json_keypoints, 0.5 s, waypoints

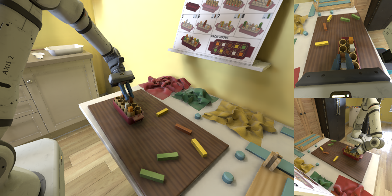R 487 196 91, 6 -73 -68, -100 -9 1, 15. Camera 285 -316 404, 43 75 -51, 87 -50 1
{"arm": {"points": [479.2, 283.3, 173.2, 504.0, 197.4, 91.3, 469.1, 194.3, 91.6]}}

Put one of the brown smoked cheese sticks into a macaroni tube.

{"arm": {"points": [479.4, 283.3, 171.5, 511.7, 198.1, 89.5, 461.8, 193.6, 89.9]}}
